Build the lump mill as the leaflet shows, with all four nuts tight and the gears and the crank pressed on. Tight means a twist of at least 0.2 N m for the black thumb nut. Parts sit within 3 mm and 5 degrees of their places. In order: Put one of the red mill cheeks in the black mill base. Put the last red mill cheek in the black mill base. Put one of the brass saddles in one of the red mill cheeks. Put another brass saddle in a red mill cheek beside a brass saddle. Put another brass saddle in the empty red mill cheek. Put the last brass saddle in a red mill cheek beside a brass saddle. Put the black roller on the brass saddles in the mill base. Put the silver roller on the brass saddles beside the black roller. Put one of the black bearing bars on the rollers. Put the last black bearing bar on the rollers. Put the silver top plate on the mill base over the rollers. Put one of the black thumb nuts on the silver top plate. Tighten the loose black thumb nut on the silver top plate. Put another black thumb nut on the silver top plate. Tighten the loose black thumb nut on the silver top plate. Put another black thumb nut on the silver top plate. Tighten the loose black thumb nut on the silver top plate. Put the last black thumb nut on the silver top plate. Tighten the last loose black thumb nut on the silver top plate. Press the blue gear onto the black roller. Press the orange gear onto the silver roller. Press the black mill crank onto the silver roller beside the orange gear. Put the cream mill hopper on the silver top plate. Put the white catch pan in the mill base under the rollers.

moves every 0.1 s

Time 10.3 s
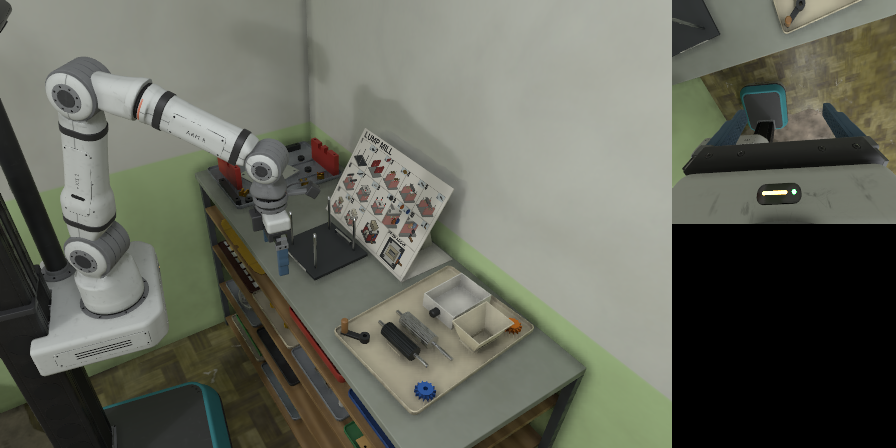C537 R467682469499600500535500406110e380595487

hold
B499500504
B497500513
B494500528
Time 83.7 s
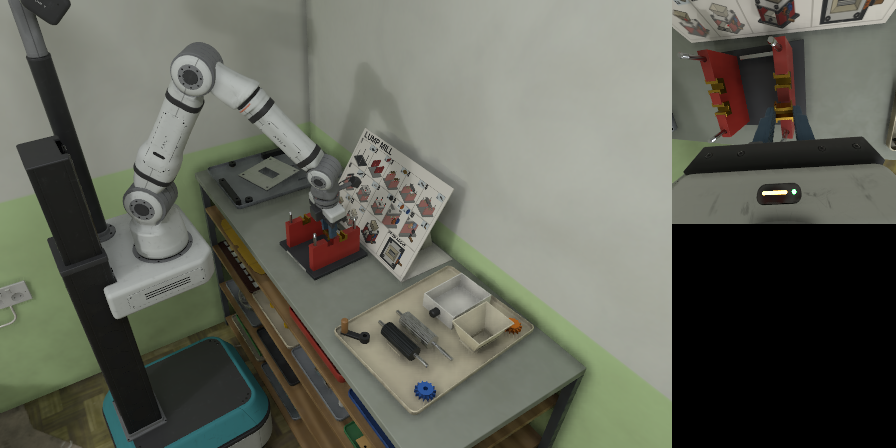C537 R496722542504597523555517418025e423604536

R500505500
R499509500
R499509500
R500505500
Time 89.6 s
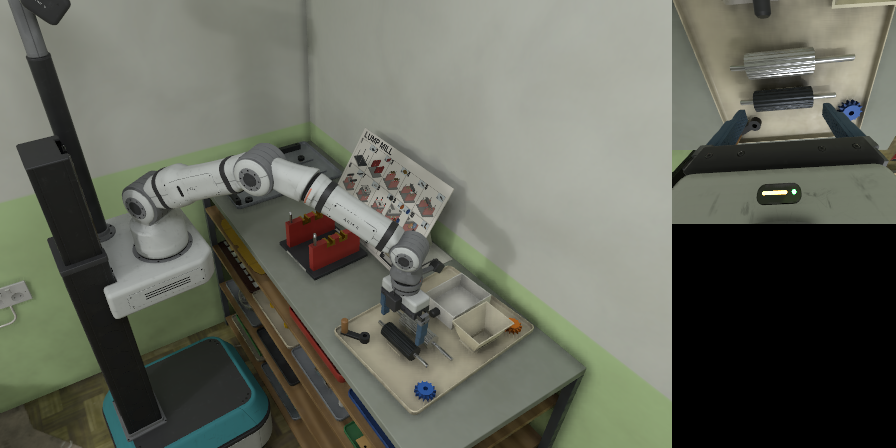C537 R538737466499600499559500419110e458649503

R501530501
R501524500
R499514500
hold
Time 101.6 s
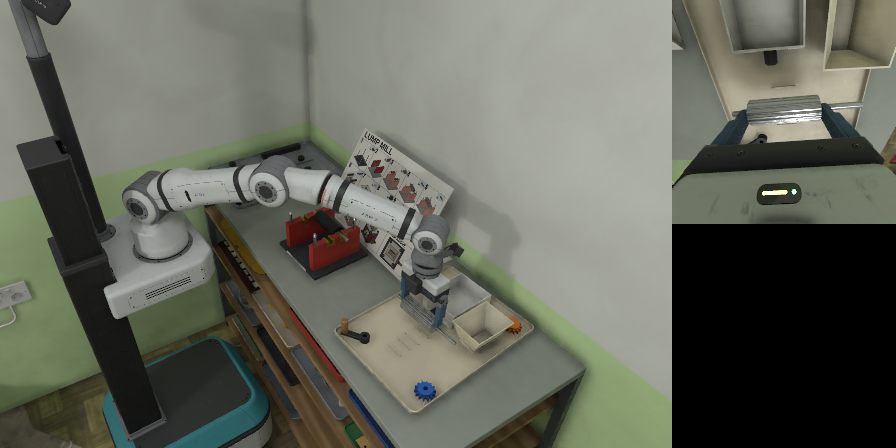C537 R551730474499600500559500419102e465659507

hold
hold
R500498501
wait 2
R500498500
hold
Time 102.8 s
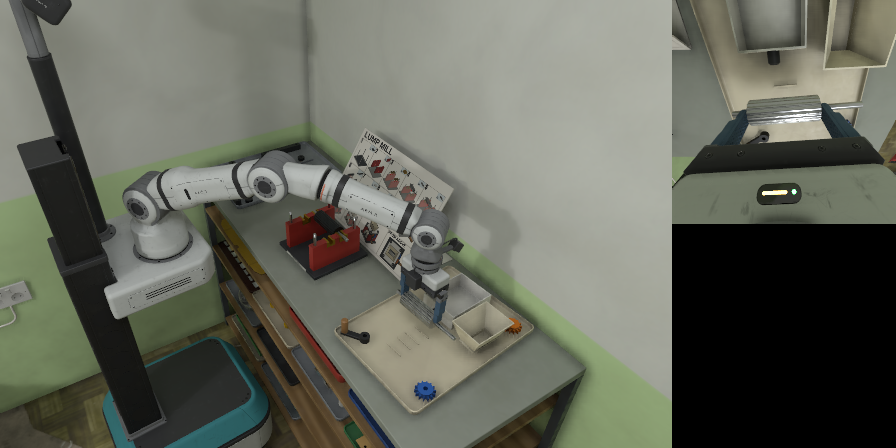C537 R550726476499600500559500419102e463654509

R473467529
R466472540499500500500
R462479546
R460488548499500500500
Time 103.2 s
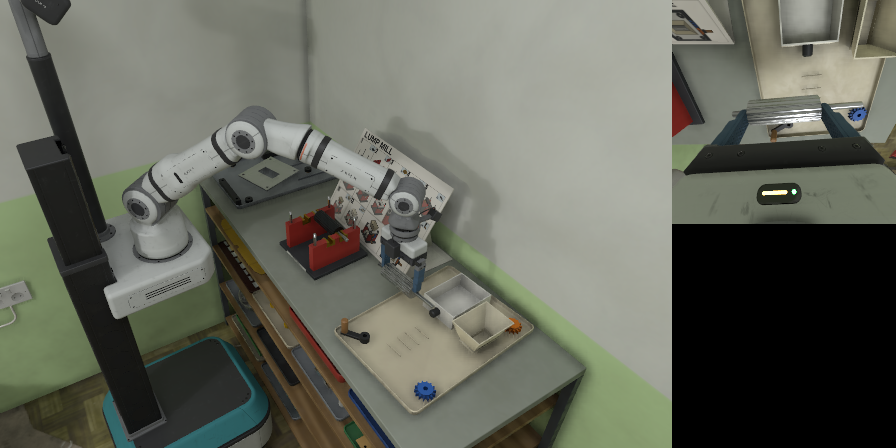C537 R537715491500600499559499419102e451630518

R460493549499501499500
R461497549499501499500
R461498549
R462499549499500500500
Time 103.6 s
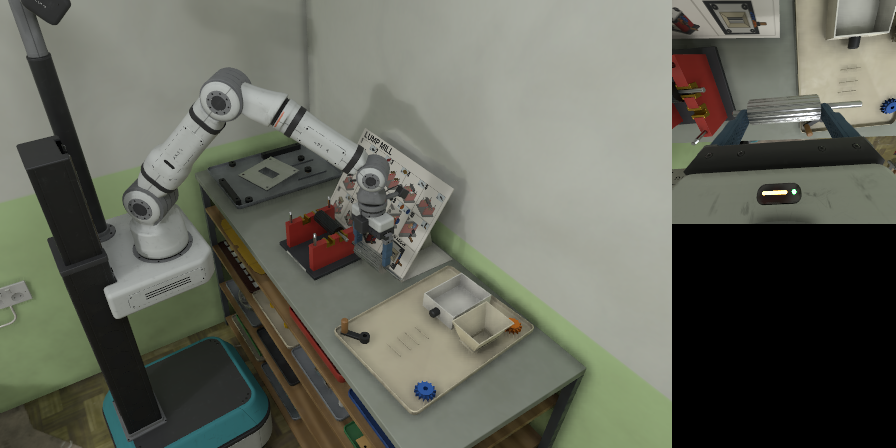C537 R521714512502600497558496418102e438614530

R462498549498501499500
R461498549
R461498549
R462499549499500500500
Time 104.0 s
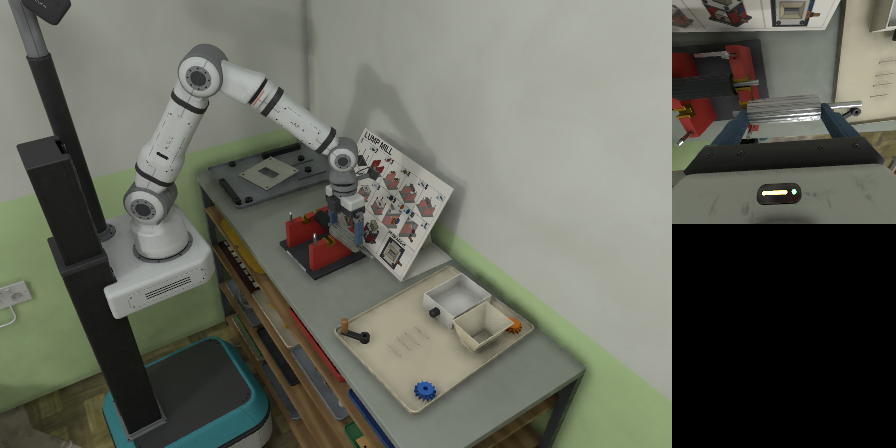C537 R505714533503600495557494418102e425604539

R463500548499500499500
R465501544
R469503538
R477506529
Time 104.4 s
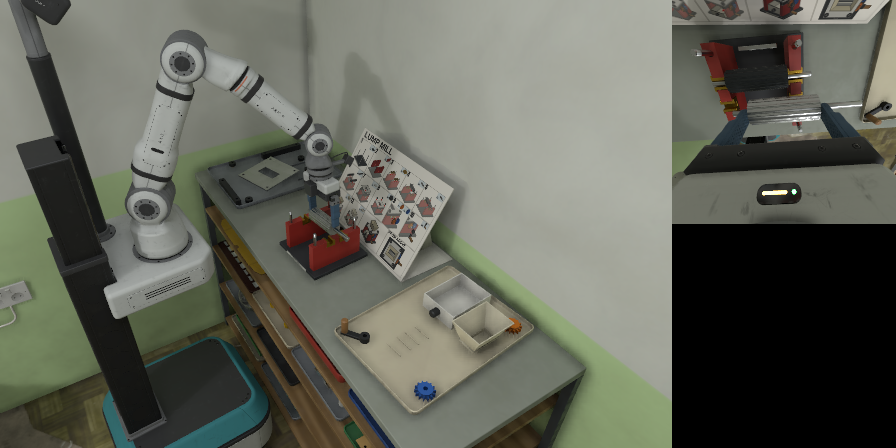C537 R490715551504600493557492418102e414599546

R485508520
R493505510
R497501503500501500500
hold
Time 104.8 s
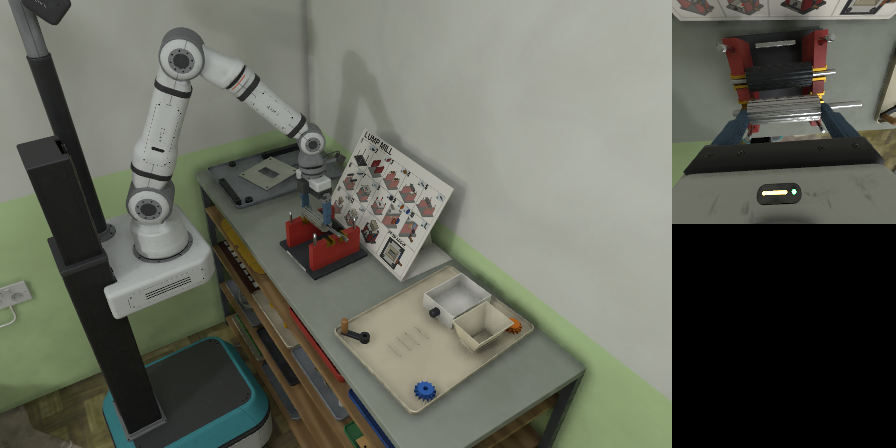C537 R486718557504600493556492418102e413599548

R500498500500500500500
R501499500
R500504499
R499508499
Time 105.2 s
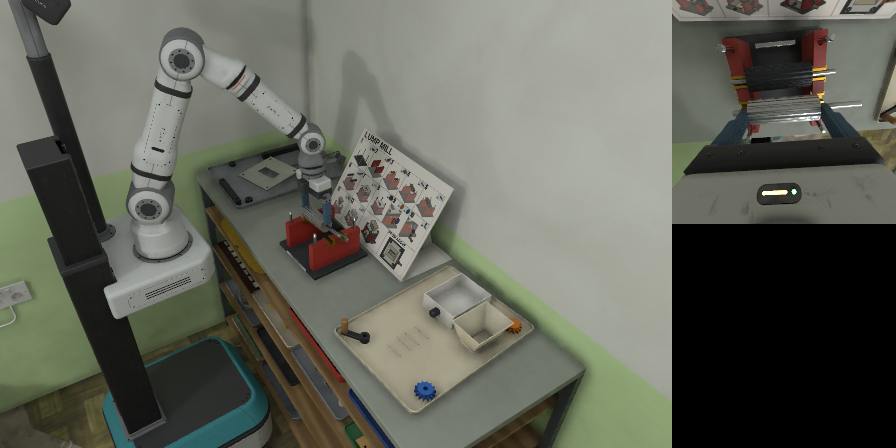C537 R486718557504600494556492418102e414599548

R499508499
R500505500
R499502502
R497500503
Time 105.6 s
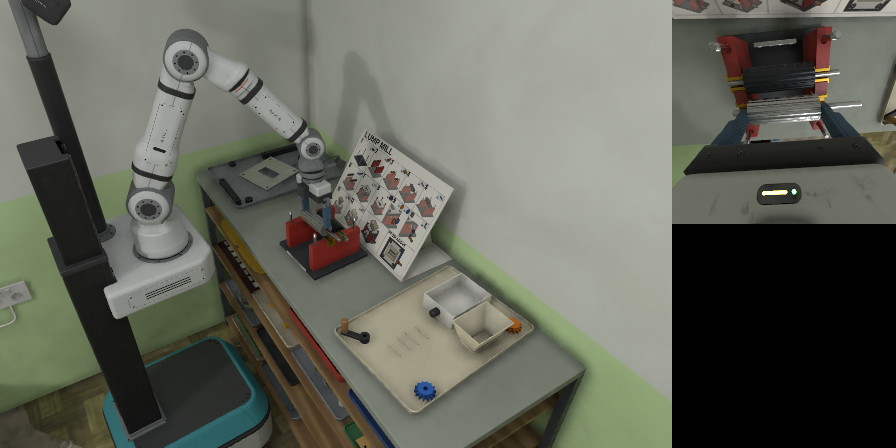C537 R486721557504600494556492418102e415600549

R497499503
R499499502501500501500
R500501501503500502500
R500502500504500502500
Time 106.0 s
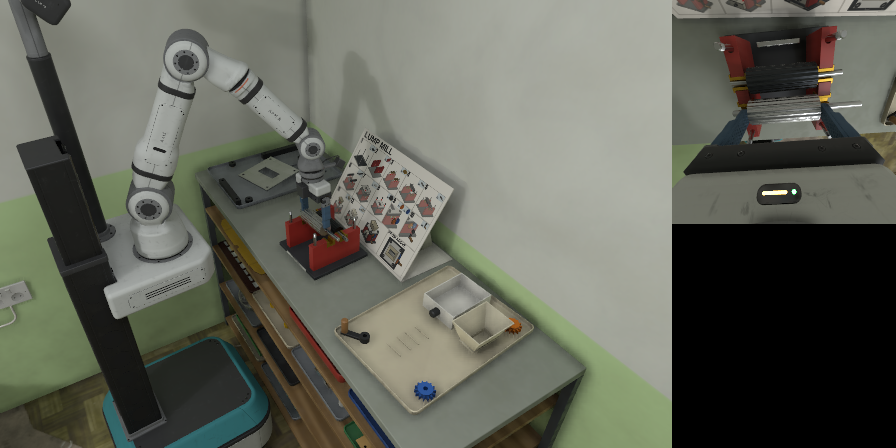C537 R486722558503600495556494418102e416600549

R500503499504500502500
R500505499503500503500
R501507499502500502500
R501509499
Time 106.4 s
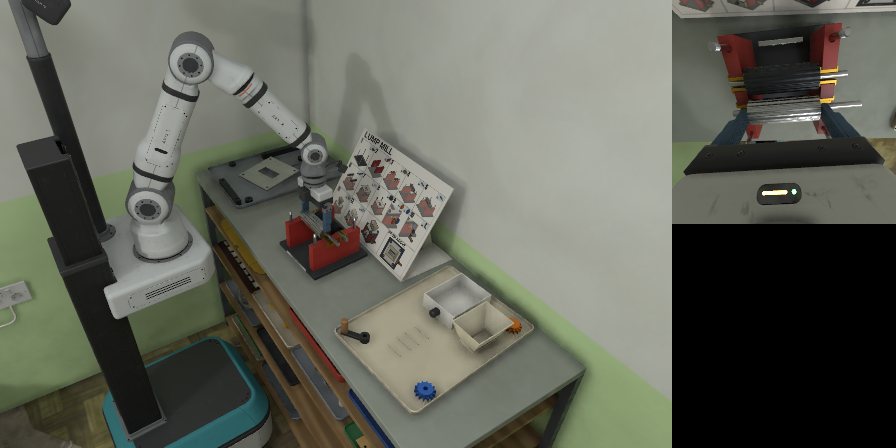C537 R486724557499600500557500418102e419601548

R500509500
R500507500
R500504500
hold
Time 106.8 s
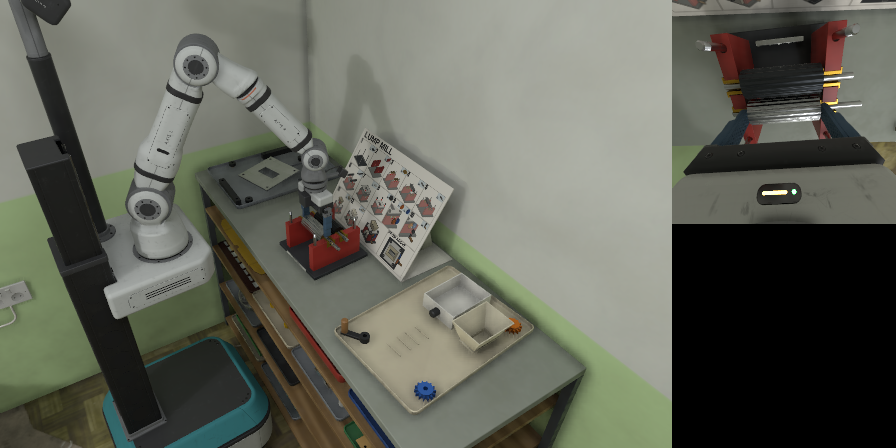C537 R486728557499600500556500417102e421602548

hold
hold
hold
R500500500
hold
R500500499
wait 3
R500501500500500500514
hold
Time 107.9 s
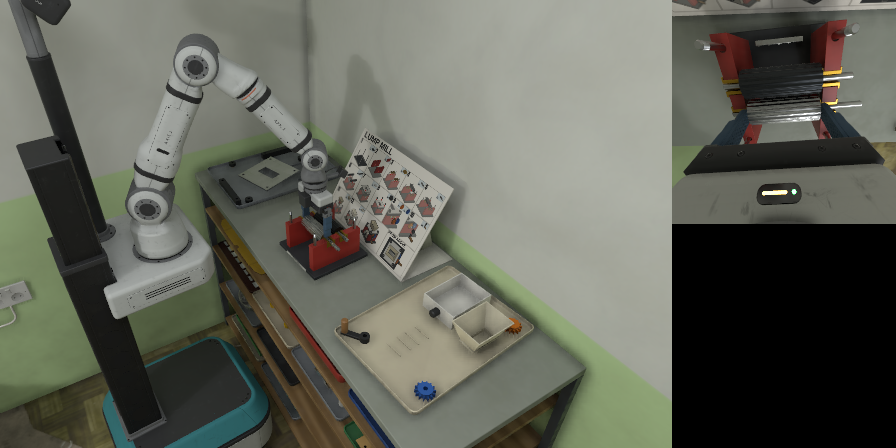C537 R486728557500600500557500418103e421602548

hold
hold
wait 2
R499494501
R499485501
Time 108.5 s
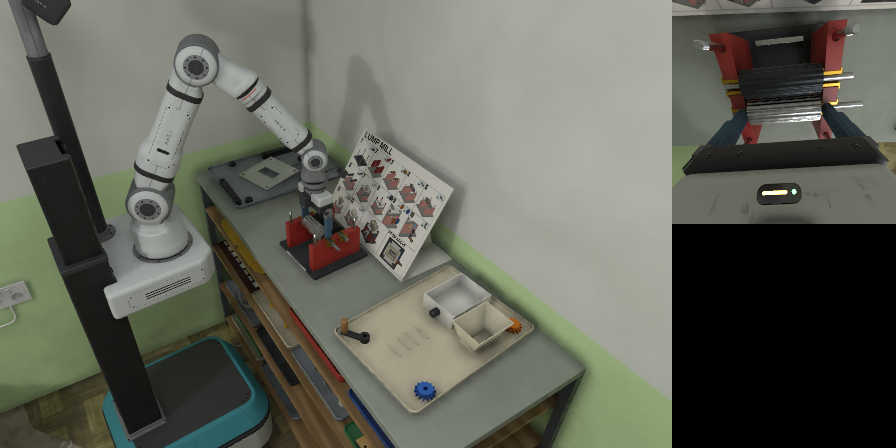C537 R486727557500600500557500418110e421602548

R491482509500499500500
R478486522500498500500
R466493535500493500500
R459497542500485500500
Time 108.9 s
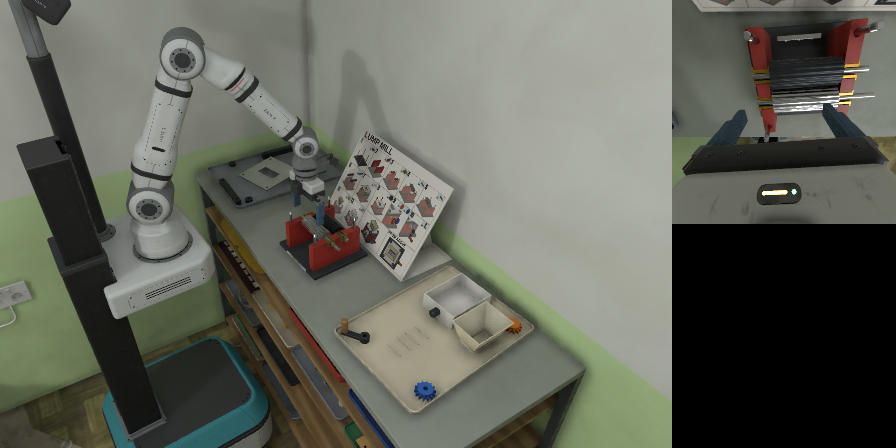C537 R478722565500600500560500420110e412599550

R455499545500477500500
R453499546500472501500
R453499547500469501500
R454499546500467501500
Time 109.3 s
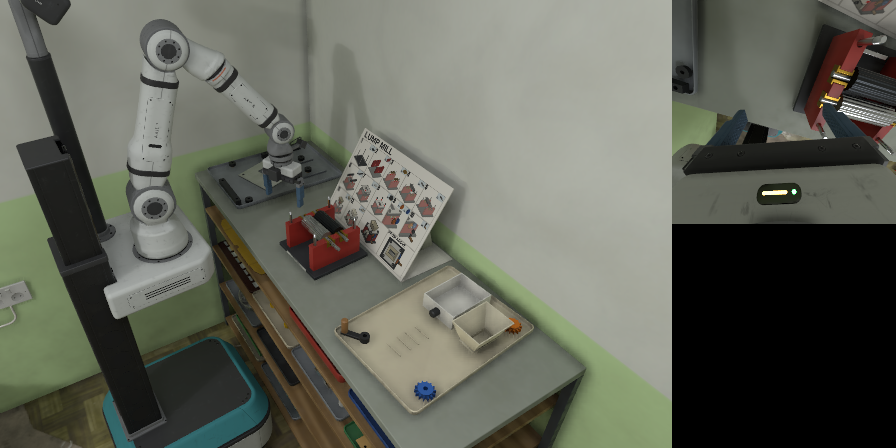C537 R459721584500600499585499448110e401596555

R454499546501466500500
R454499547501465500500
R454499547501465501500
R454500547500465501500
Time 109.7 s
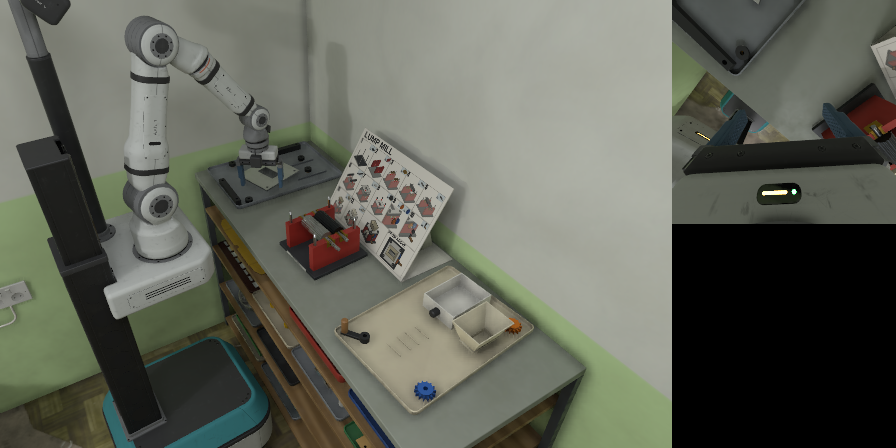C537 R439721604501600499600499495110e393595559

R454502547500467501500
R453504546500469501500
R454508544501473501500
R457513542501478501500
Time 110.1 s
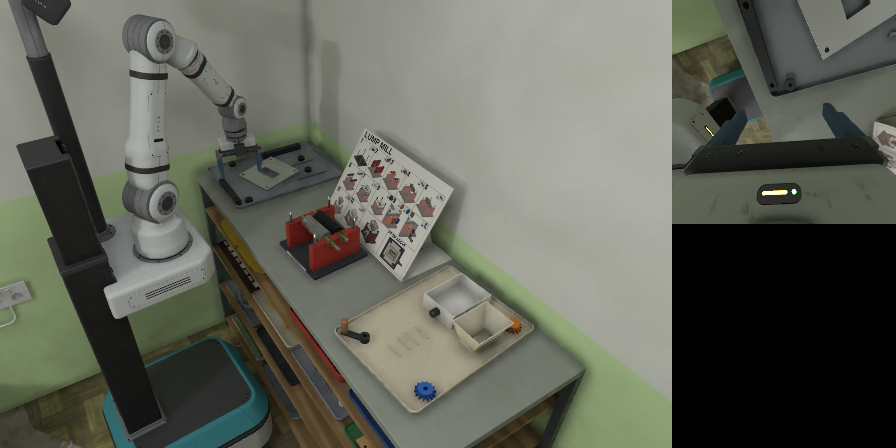C537 R420722622501600499593499538110e390596567

R464520537501485501500
R472527530
R481530521
R490529512
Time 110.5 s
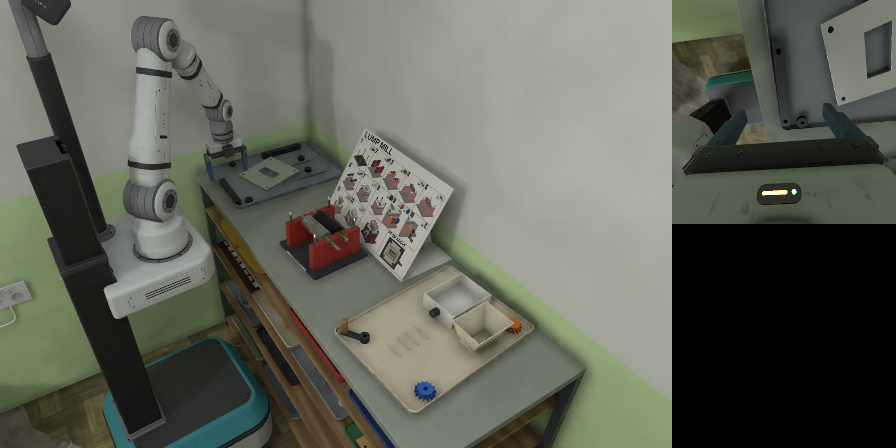C537 R408732635501600499587500550110e390601581

R496521505
R499510502
hold
hold
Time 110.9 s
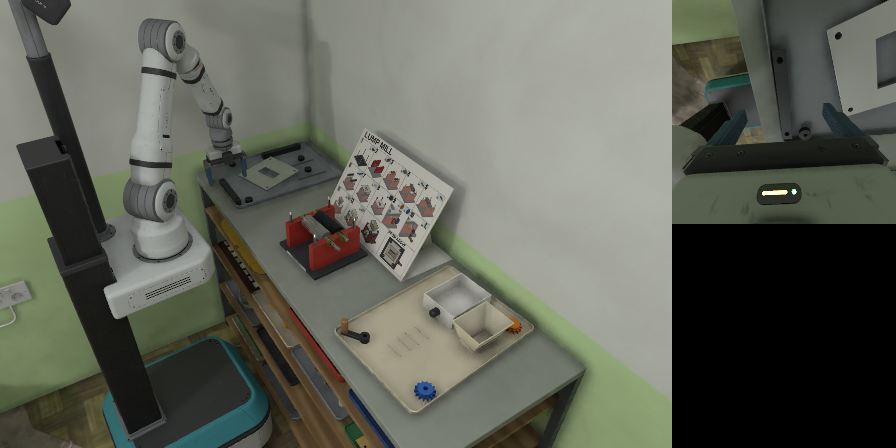C537 R407738637501600499587500550110e391603586

hold
R500501499500500500460
R500503499500500500460
R500505500500500500460
R500505500500500500460
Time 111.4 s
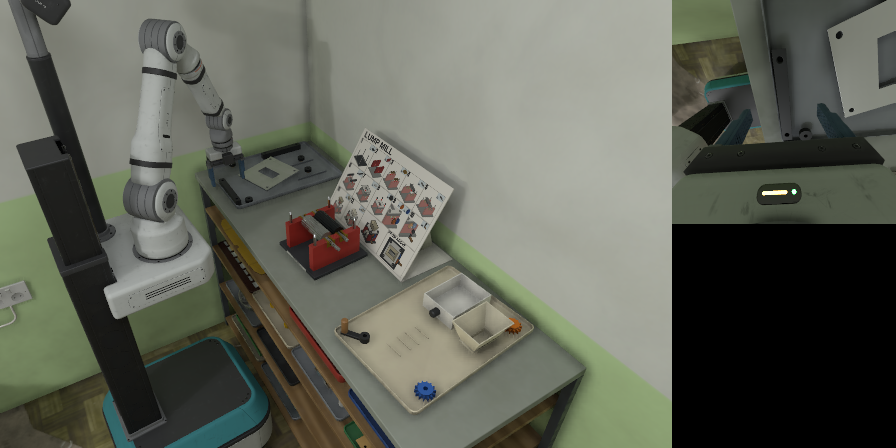C537 R407739636501600499587500550089e391604587

R500505500500500500460
R500505500500500500460
R500505500500500500463
R500505500
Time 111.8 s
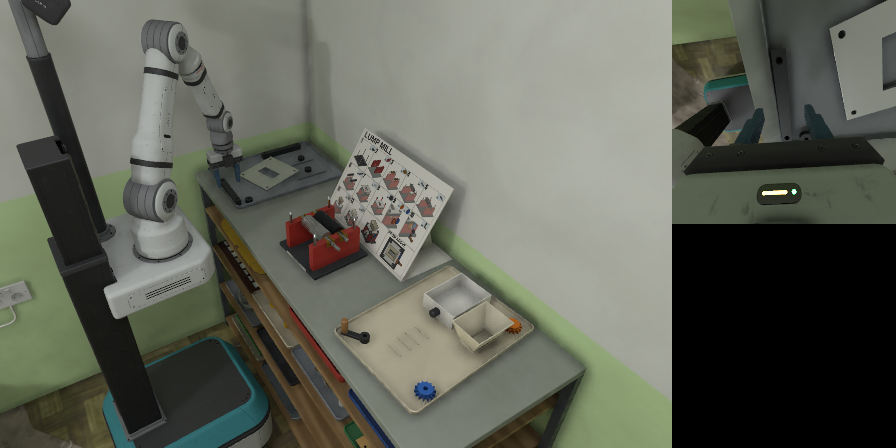C537 R407741636501600499587500550053e392605588

R500505500
R500505500
R500506500
R500507500
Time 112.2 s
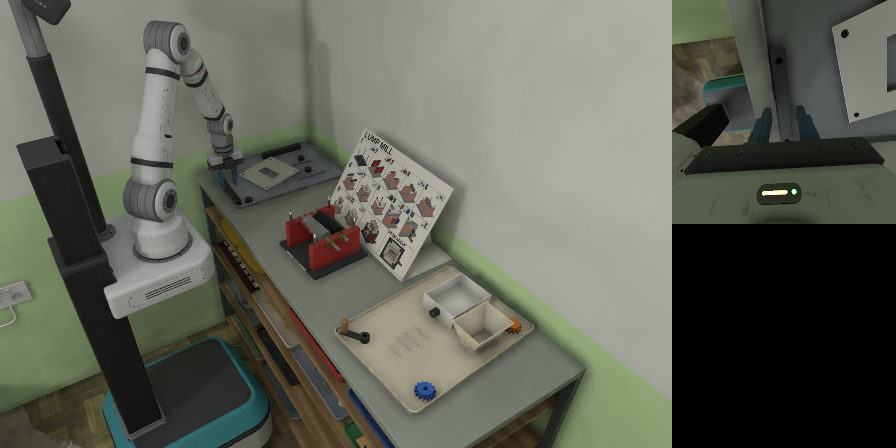C537 R407744636501600499587500550034e393606590

R500512500
R500516500
R500512499
hold
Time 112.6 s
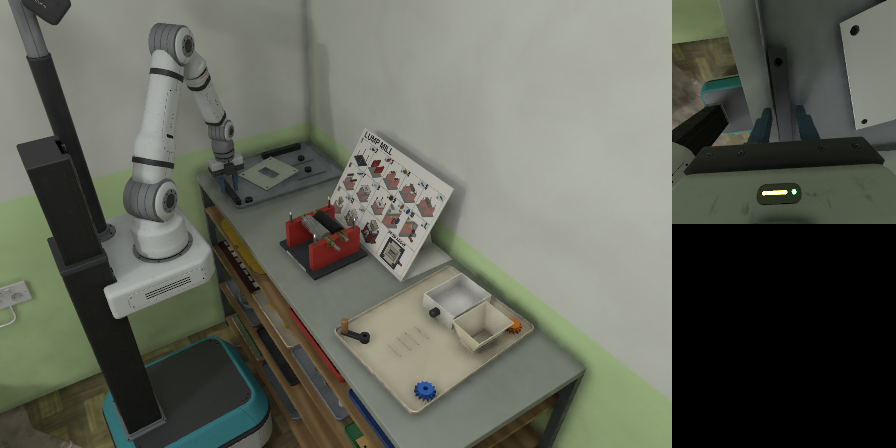C537 R407749636501600499587500550034e394608594

hold
hold
R500500501500500500466
hold
hold
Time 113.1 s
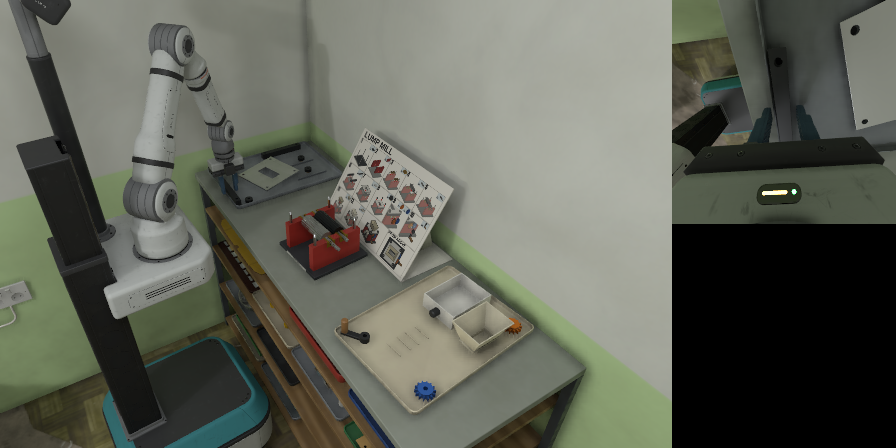C537 R407749636501600499587500550033e394608594

hold
hold
hold
R500498500
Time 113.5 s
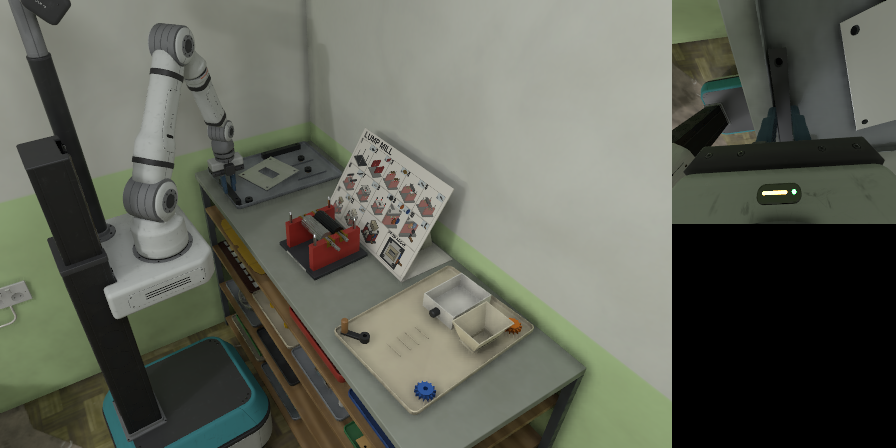C537 R407749636501600499587500550019e394608594

R500491499
R501483499
R500474500
R500469501
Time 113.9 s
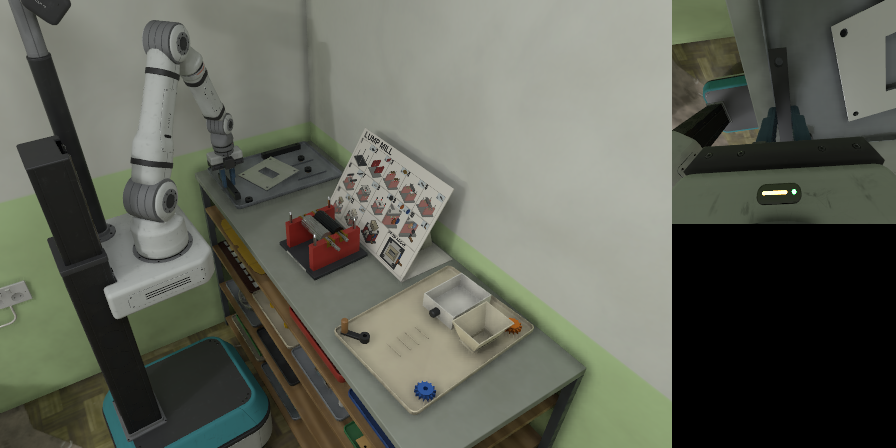C537 R407741636501600500587500550019e392605589

R500472500
R500480500
R500490500
hold
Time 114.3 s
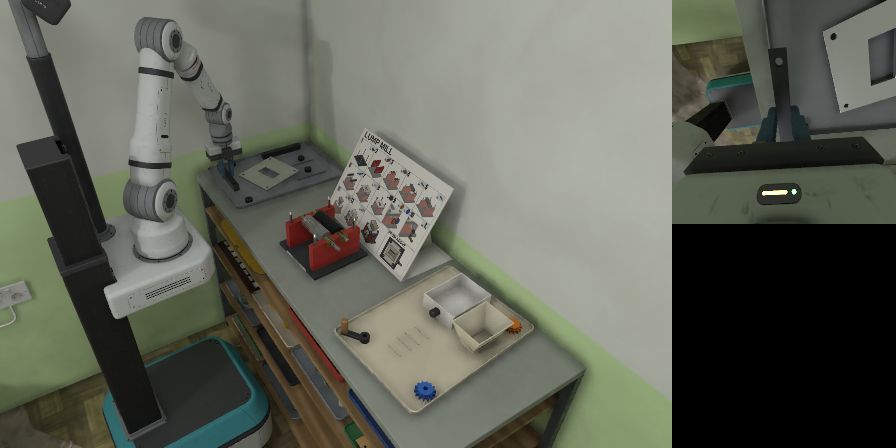C537 R407734636501600499587500550019e390601582

R500499500
hold
R500498500
R501488500
R503475498
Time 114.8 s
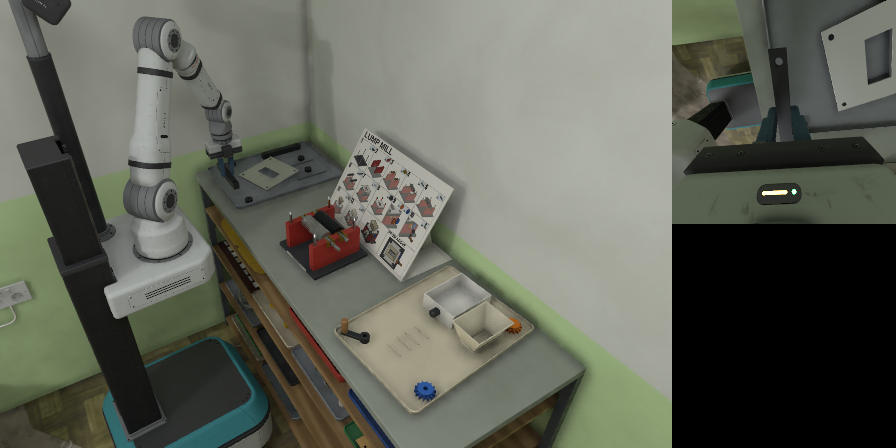C537 R407731636501600499587500550019e390601581

R509461490
R517454481499501500500
R528458471499506500500
R537468464500511500500
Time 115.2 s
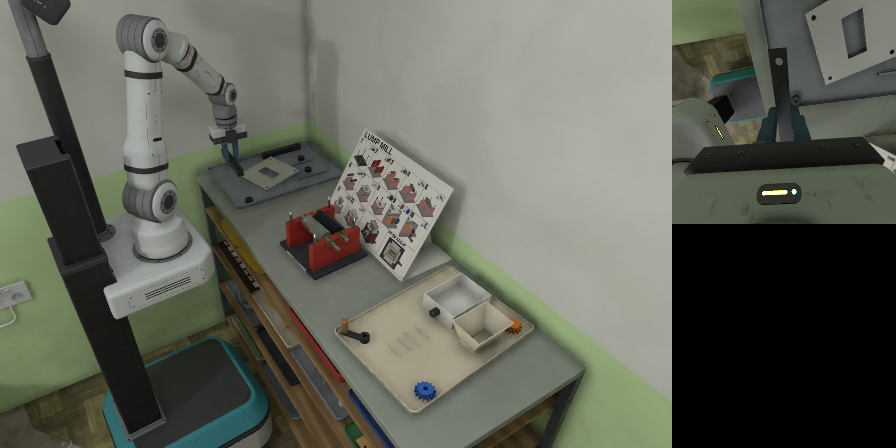C537 R416714627500600499589500545019e387595565

R543479458500517500500
R546487455499521500500
R547494455499524500500
R547498455499526499500
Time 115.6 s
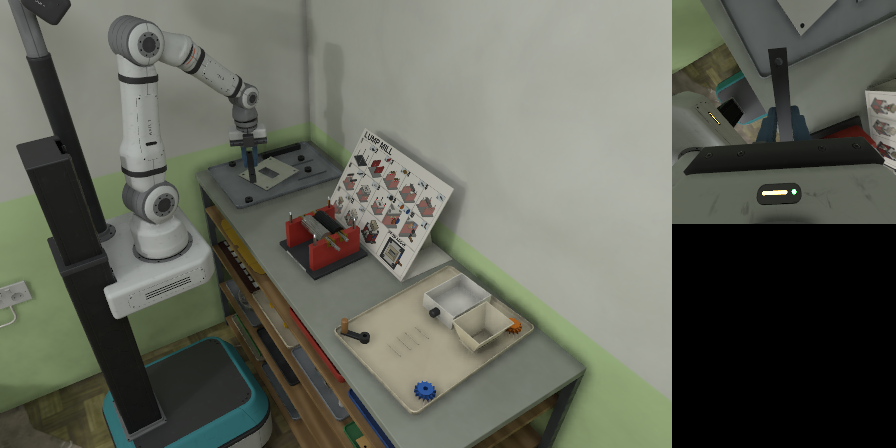C537 R435709609499600500599501516019e387593554

R547499454499528499500
R547500453499529499500
R547501453499529499500
R547501453499530500500
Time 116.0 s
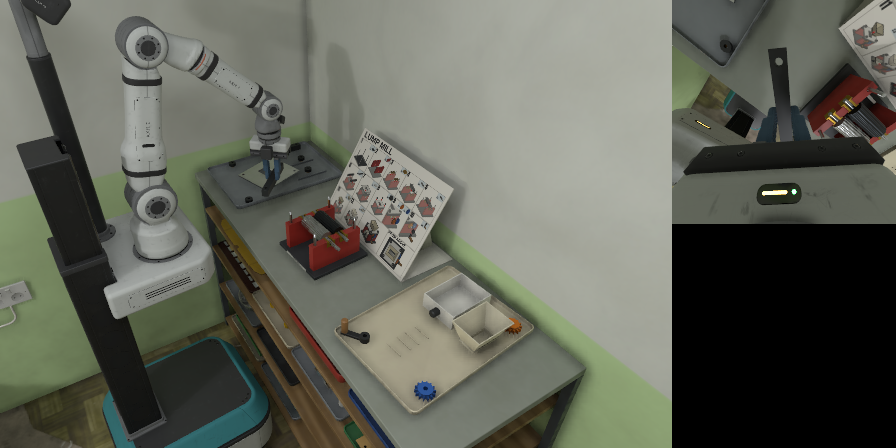C537 R454708590500600500597500475019e390593551

R547501454499530500500
R548501455499529499500
R548501455499527499500
R548500455499526500500
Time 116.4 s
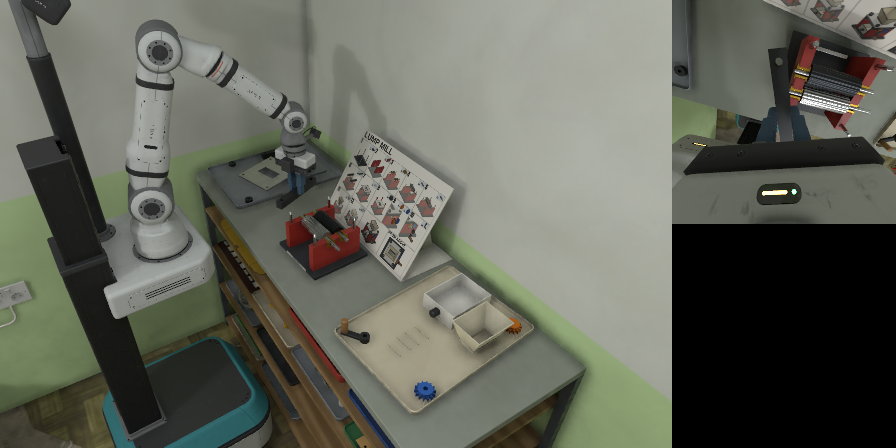C537 R474708571499600500579501438019e400595550

R548501454499524500500
R547503455499522499500
R543505458499516499500
R537506463499511500500
